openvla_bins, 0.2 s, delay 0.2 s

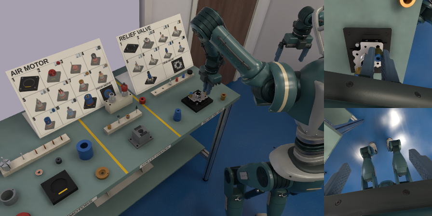R 586 -227 1249, -5 71 70, 99 -4 12, 110. L 218 -83 1318, -5 72 69, 49 62 -61, 13. Base. Camera 920, 5 -71 -70

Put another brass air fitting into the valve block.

128 128 128 128 128 128 255 128 130 131 129 127 127 20 128 128 128
